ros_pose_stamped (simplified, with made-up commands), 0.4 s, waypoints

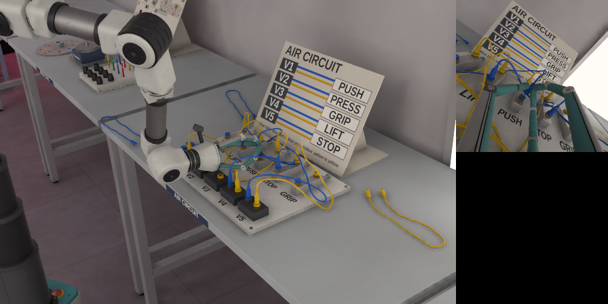R 346 -710 84, 84 -52 -13, -52 -85 7, 4, tips 0 -13 198, 5 4 197, -3 5 197. Base. Camera -1042 -1351 902, 78 41 -48, 43 -90 -7
pose: {position: {x: 0.3459, y: -0.7096, z: 0.0844}, orientation: {x: 0.731, y: -0.180, z: 0.625, w: 0.204}}
gripper: {position: 0.0043}
thumb: {thumb_x: 0.0000, thumb_y: -0.0126, thumb_z: 0.1982}
index: {index_x: 0.0054, index_y: 0.0045, index_z: 0.1970}
middle: {middle_x: -0.0030, middle_y: 0.0053, middle_z: 0.1971}
base: {forward: 0.0000, left: 0.0000, turn_left: 0.000}

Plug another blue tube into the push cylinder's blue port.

pose: {position: {x: 0.3497, y: -0.7139, z: 0.0774}, orientation: {x: 0.731, y: -0.181, z: 0.626, w: 0.203}}
gripper: {position: 0.0118}
thumb: {thumb_x: 0.0000, thumb_y: 0.0048, thumb_z: 0.1919}
index: {index_x: -0.0128, index_y: -0.0075, index_z: 0.1879}
middle: {middle_x: 0.0143, middle_y: -0.0087, middle_z: 0.1879}
